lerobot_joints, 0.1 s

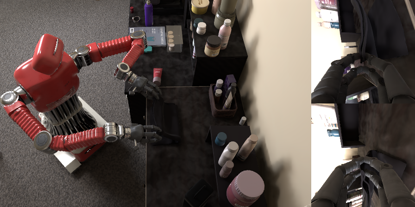R joints 113 5 -74 58 -100 34 2, 825 162 110, 59 73 -34, -21 -27 -94, 0, tips 18 -3 147, 18 7 148, -18 7 148, -18 -10 148. L joints 120 66 -81 130 -144 86 -103, 657 332 109, 90 25 -36, -34 -9 -93, 1, tips 19 7 147, 18 -11 148, -18 -5 147, -18 4 147. Torso joints 134. Camera 1248 -284 1300, -39 40 -83, 72 70 0
{"right_j1.pos": 112.8, "right_j2.pos": 4.9, "right_j3.pos": -73.9, "right_j4.pos": 58.2, "right_j5.pos": -99.9, "right_j6.pos": 34.4, "right_j7.pos": 2.4, "right_grip.pos": 0, "right_thumb_x.pos": 18.4, "right_thumb_y.pos": -2.7, "right_thumb_z.pos": 146.9, "right_index_x.pos": 18.4, "right_index_y.pos": 6.6, "right_index_z.pos": 147.8, "right_middle_x.pos": -18.4, "right_middle_y.pos": 6.5, "right_middle_z.pos": 148.3, "right_ring_x.pos": -18.4, "right_ring_y.pos": -9.9, "right_ring_z.pos": 148.2, "left_j1.pos": 120.0, "left_j2.pos": 65.6, "left_j3.pos": -80.8, "left_j4.pos": 129.6, "left_j5.pos": -143.9, "left_j6.pos": 85.7, "left_j7.pos": -103.3, "left_grip.pos": 1, "left_thumb_x.pos": 18.9, "left_thumb_y.pos": 6.6, "left_thumb_z.pos": 147.3, "left_index_x.pos": 18.4, "left_index_y.pos": -10.8, "left_index_z.pos": 147.5, "left_middle_x.pos": -18.4, "left_middle_y.pos": -4.9, "left_middle_z.pos": 146.6, "left_ring_x.pos": -18.4, "left_ring_y.pos": 4.5, "left_ring_z.pos": 146.8, "t1.pos": 133.8}

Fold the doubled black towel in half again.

{"right_j1.pos": 115.2, "right_j2.pos": 5.4, "right_j3.pos": -73.4, "right_j4.pos": 59.1, "right_j5.pos": -99.4, "right_j6.pos": 37.2, "right_j7.pos": 3.7, "right_grip.pos": 0, "right_thumb_x.pos": 18.4, "right_thumb_y.pos": 22.7, "right_thumb_z.pos": 130.5, "right_index_x.pos": 18.4, "right_index_y.pos": -31.3, "right_index_z.pos": 122.0, "right_middle_x.pos": -18.4, "right_middle_y.pos": -33.0, "right_middle_z.pos": 120.6, "right_ring_x.pos": -18.4, "right_ring_y.pos": 29.7, "right_ring_z.pos": 122.3, "left_j1.pos": 122.6, "left_j2.pos": 64.7, "left_j3.pos": -78.7, "left_j4.pos": 128.7, "left_j5.pos": -139.2, "left_j6.pos": 87.9, "left_j7.pos": -105.5, "left_grip.pos": 0, "left_thumb_x.pos": 17.9, "left_thumb_y.pos": -20.2, "left_thumb_z.pos": 130.6, "left_index_x.pos": 18.4, "left_index_y.pos": 28.6, "left_index_z.pos": 122.9, "left_middle_x.pos": -18.4, "left_middle_y.pos": 29.6, "left_middle_z.pos": 123.1, "left_ring_x.pos": -18.4, "left_ring_y.pos": -30.0, "left_ring_z.pos": 122.3, "t1.pos": 133.8}
